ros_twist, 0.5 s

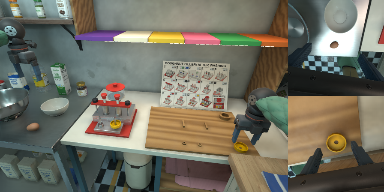R 800 -550 62, 0 0 -100, 19 -98 0, 68. L 674 457 270, 0 0 -100, 0 -100 0, 110. Base. Camera 202 -290 551, 83 28 -49, 32 -95 1

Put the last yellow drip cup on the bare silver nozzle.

right_twist: {linear: {x: 0.001, y: 0.001, z: -0.055}, angular: {x: 0.00, y: 0.00, z: 0.00}}
right_gripper: {position: 0.068}
left_twist: {linear: {x: 0.000, y: 0.000, z: 0.000}, angular: {x: 0.00, y: 0.00, z: 0.00}}
left_gripper: {position: 0.110}
cmd_vel: {linear: {x: 0.000, y: 0.000}, angular: {z: 0.000}}
